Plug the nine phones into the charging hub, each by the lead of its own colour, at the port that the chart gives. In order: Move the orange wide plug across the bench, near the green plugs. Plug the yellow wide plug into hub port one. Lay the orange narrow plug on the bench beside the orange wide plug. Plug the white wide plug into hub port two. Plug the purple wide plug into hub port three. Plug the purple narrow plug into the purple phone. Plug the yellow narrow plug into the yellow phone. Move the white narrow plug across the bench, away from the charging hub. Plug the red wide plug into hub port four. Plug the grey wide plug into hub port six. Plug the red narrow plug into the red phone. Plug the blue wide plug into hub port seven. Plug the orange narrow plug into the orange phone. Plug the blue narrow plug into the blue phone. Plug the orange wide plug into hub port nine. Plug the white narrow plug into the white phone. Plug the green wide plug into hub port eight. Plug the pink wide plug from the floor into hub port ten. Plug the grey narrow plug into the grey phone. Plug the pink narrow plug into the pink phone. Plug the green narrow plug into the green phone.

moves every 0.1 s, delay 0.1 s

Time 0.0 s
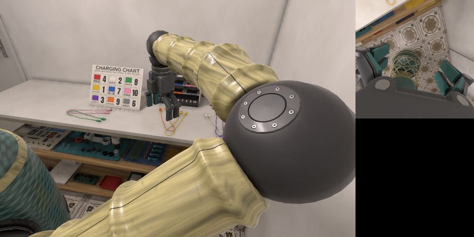C533 R487589400500600500563500422112e526529286

hold
B501500503
B505500512
B511500524
R500501503 B516500535
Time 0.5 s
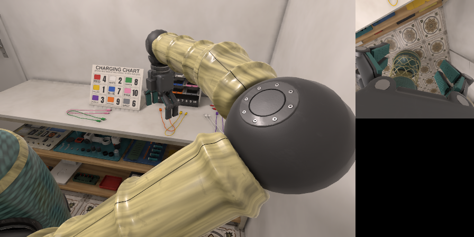C533 R486588405500600500566500425112e529529293

B520501546
R499500501 B525501556
B529502563
B531502570
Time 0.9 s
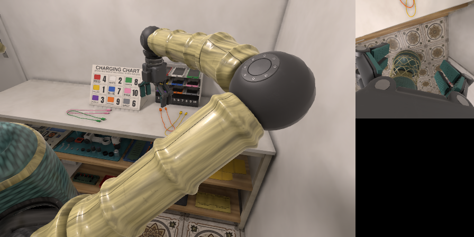C533 R476588429500600500577500436112e537529326

R498500501 B533502574
B535502576
B535503578
R500501501 B534503577
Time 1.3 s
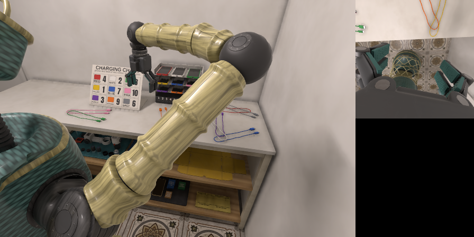C533 R455589460500600500590500456112e538529373

B533502571
B530502565
B527502561
B524501552
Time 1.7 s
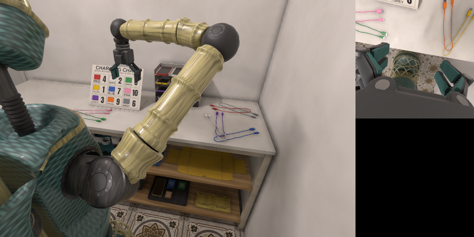C533 R431589482500600500597500475112e530529414

B520501541
R502499499 B514501532
B509501521
hold
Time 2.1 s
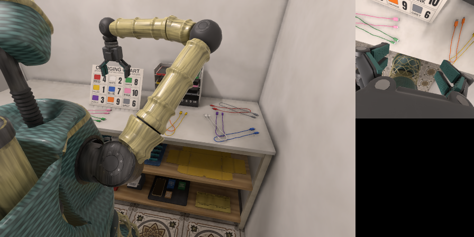C533 R419589491500600500599500485112e524529433

R501499499
hold
hold
hold
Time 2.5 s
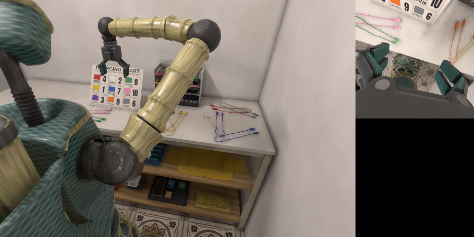C533 R419588491500600500599500485112e524529433

R507506503 B500500500
R516514508501499500460
R526523514501497500460
R532529517501496500460
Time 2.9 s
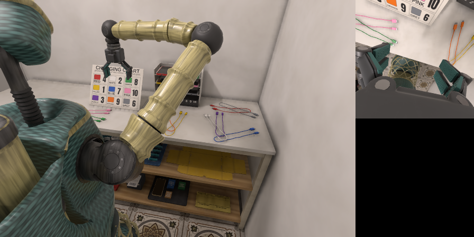C533 R425594494500600501599500487091e529533433

R536532518501496500460
R537532518502495500479
R536531519503494500500
R535532520503494499500
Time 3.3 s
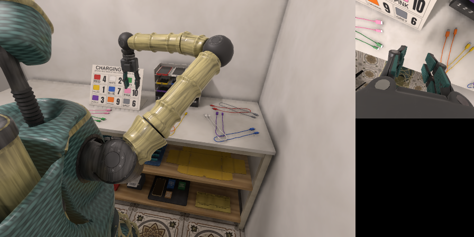C533 R442608502499600503600501495048e541544432

R534532520502494499500
R535533519502494500500
R536533519503494500500
R535533519503495500500
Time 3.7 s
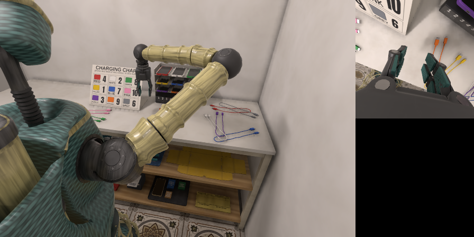C533 R458623510499600506600501504048e550555429

R533532519502495500500
R532532519502496500500
R528532516502497499500
R521531513502497499500
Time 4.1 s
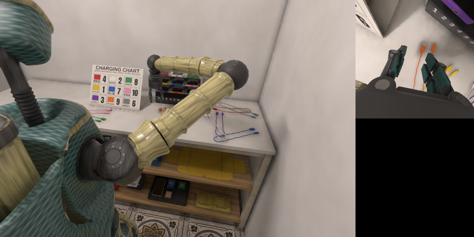C533 R472637517499600509599500511048e556564428

R512525508
R506518504
R502509501
R500503500
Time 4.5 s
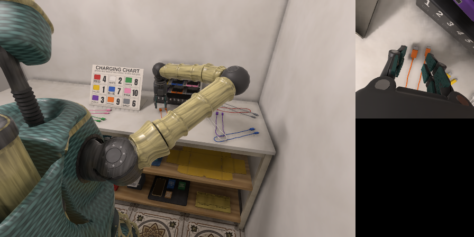C533 R476646520499600510599500512048e558568428

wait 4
R499499500
hold
R499499500
hold
hold
R499503493500498500484
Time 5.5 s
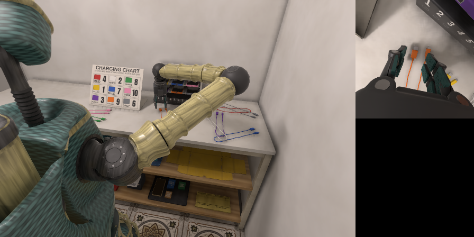C533 R475646520499600510599500512048e557568428

R499506487500497501500
R500509487
R500512491500499500500
R499512496
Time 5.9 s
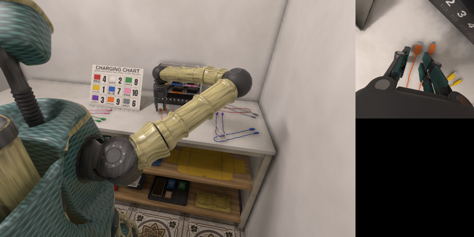C533 R475650515498599510599500515032e560570426

R499510498
R499508500
R500506501500500500488
R501504501
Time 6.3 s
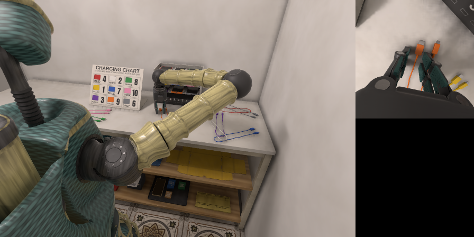C533 R475653515498600510599500515029e560571426

R503504501500500500490
R503503501500500500490
hold
hold
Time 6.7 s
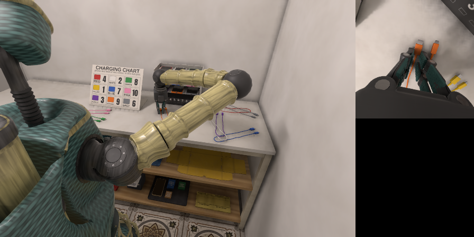C533 R476653515498600509599500515015e560571426

R500503500
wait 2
R498495499501499500500
R494488496501498500500
R486484489500494500500
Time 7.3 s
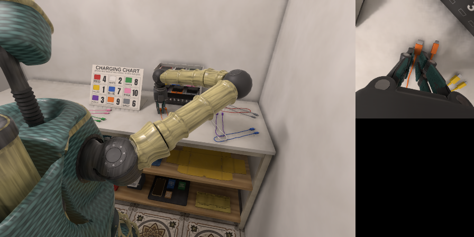C533 R475651514498599510599500517015e560570426

R477485483500489500500
R469490479500484500500
R465495476499479500500
R464497474499475500500
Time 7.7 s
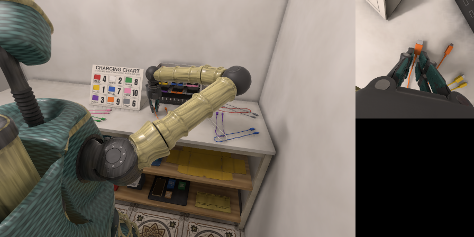C533 R462646506496599509592500539015e557567427

R464499473500473500500
R464499472500472501500
R464499472499472501500e490502513
R463500473499472500500e488502516
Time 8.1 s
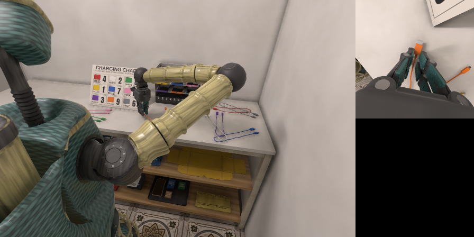C533 R446646494493599507568500573015e553566432

R465501475500474500500
R474501481500482501500
R486502489499490501500
R491502493499494501500e497509507
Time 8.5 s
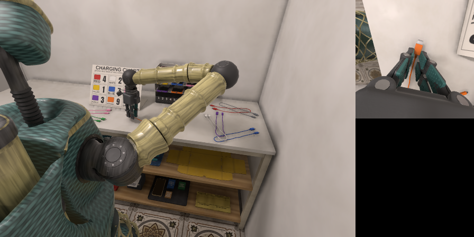C533 R435646486491599504545500589015e549566438

R490502493500495500500e500517509
R490502492500494500500e502531512
R490502492500494500500e502545515
R491502493500494500500e502555516
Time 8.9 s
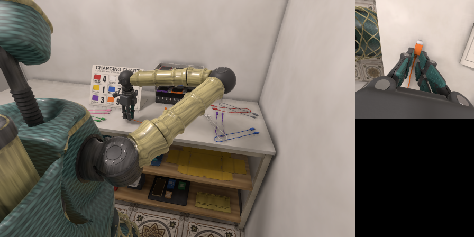C533 R430647483491599504537500593015e549579443

R491502494500495500500e500555515
R492503495500496500500e498545512
R492504495500497500500e494537511
R492504494500497500500e492541511
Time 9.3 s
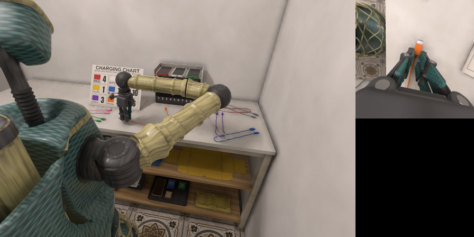C533 R427648481490599503530500595015e548599449

R492504494500496500500
R492505495500496500500
R493505495
R494508496500499500500
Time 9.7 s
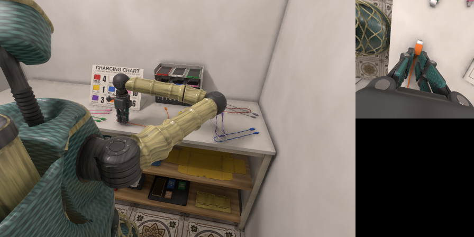C533 R423650478490599503526500597015e546606452

R496509498500499500500
R498506499
hold
hold
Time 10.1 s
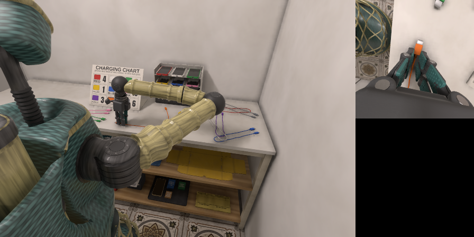C533 R422653478490599502525500597015e545607452

R500499500500500500514
R499499500500500500508
hold
Re490567505
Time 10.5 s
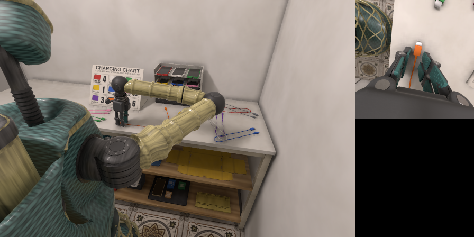C533 R422652478490599502525500597023e545607452

R500500500
R501500500
R500495500
R499488499
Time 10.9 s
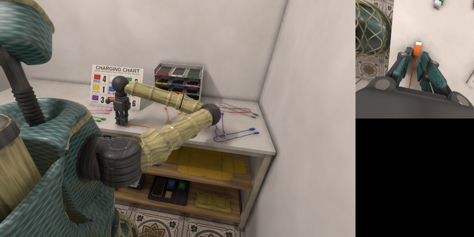C533 R422651478490599503525500597023e543623454

R500485500
R505482503500501500500e501493500
R511482505500503500525
R524483509500509500500
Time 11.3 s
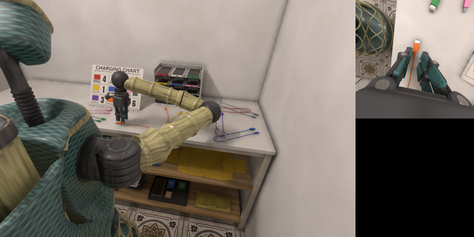C533 R425644479490599503527500596028e544619453

R535483514500514500500
R542484516500519500500e527490474
R545487517500523500500e527495472
R548491518500526500500
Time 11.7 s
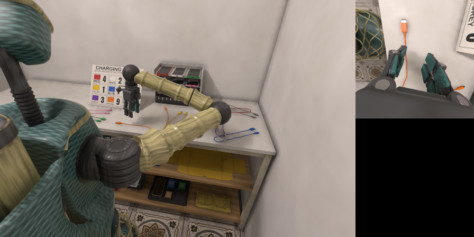C533 R442637485491599505552500585048e555615442

R549496518500528499500
R548497519500529499500e526482468
R547498519500530499500e524482469
R548498519500530500500
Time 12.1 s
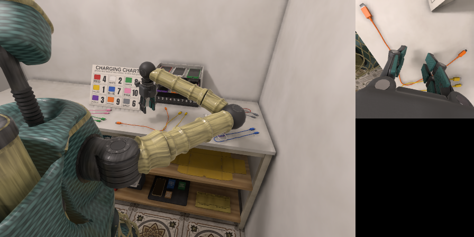C533 R464636493494599508584500555048e567610427

R548500519500530500500
R548502520500529499500
R547502520500527499500e512501480
R547504519500525499500e511504481
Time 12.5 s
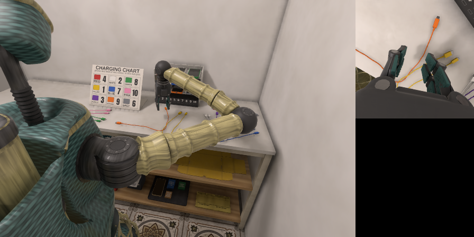C533 R486636500498600509599501514048e573609416

R546507518501523499500e510504482
R541511515501518499500
R533514512500513500500
R522516508500508500500
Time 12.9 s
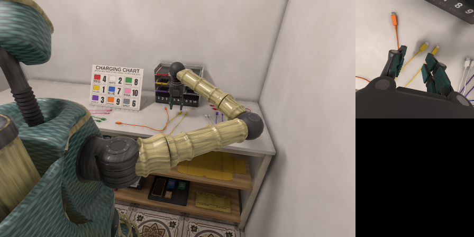C533 R504641507501600509599501485048e576610409

R511515504
R503509501501501499500
R500503500
hold
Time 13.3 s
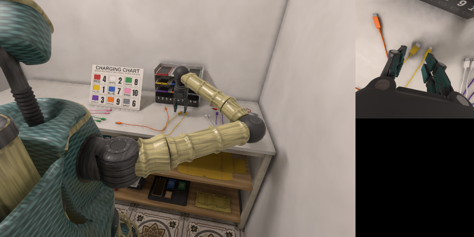C533 R508645508501599510598500482048e577611407

hold
R494504499500514500474
R489508498500528500500e496505508
R489510497500526499500
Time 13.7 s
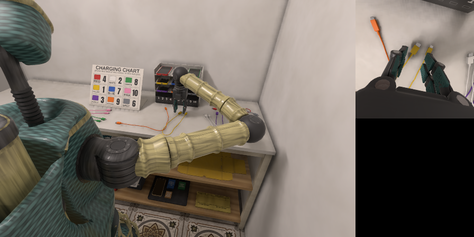C533 R505647507503599509593500462024e576612409

R493512497500518500500
R496511498500509500500
R498509499
R499508500
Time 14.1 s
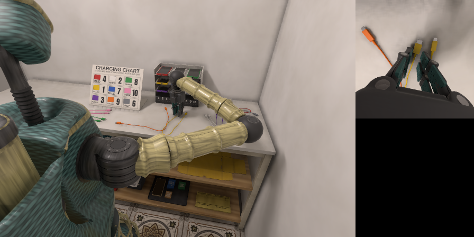C533 R503652506506599508585500447022e576613410

R499506500500500500488
R500504500
hold
hold
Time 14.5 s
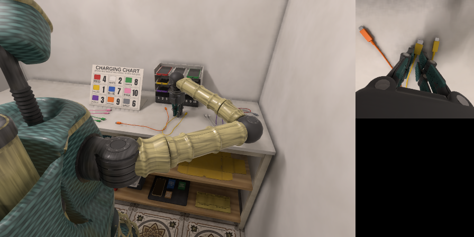C533 R503653506505599509585500447015e576614410

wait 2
R498494502
R495484504500499500490
R488479507500497500500
R480482511501495499500e489498521
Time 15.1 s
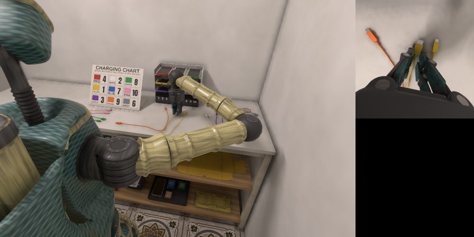C533 R501648508505600509586500449015e574612413

R471489516502492499500
R463495519502489499500
R459496521502487499500
R458499522503486499500
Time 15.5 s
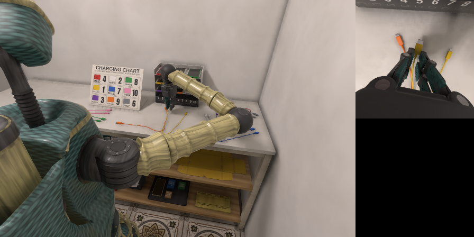C533 R486645517505599512593500462015e567611427

R461500522503487500500
R463501521503488500500
R469503520502491500500
R477507519502494500500
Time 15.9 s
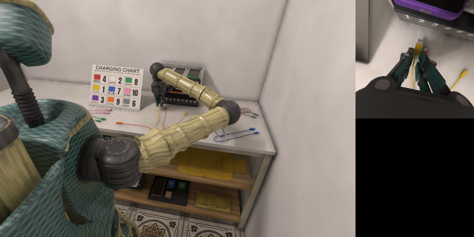C533 R471645527504599515598500479015e558609439

R488511517501497500500
R496512513
R499508507
hold
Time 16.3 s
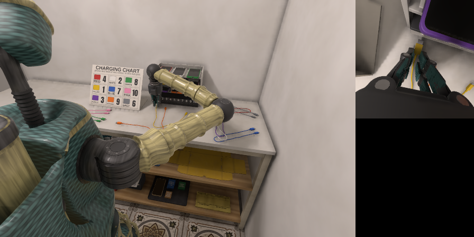C533 R468650532503599516598500482015e554611443

hold
hold
hold
R499499502
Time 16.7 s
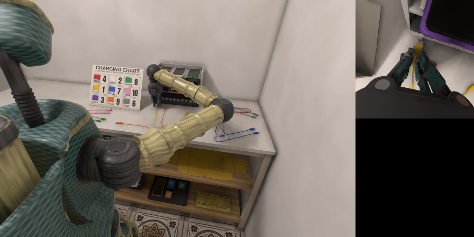C533 R468650532503599516598500482015e554611443

R499499504
R499499505500499500500
R500499505
R501499504501500500500
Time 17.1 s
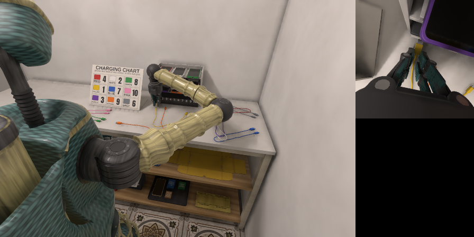C533 R468649534503599516598500483015e553611444

R500500504
R500500504
R501500505
R501500506
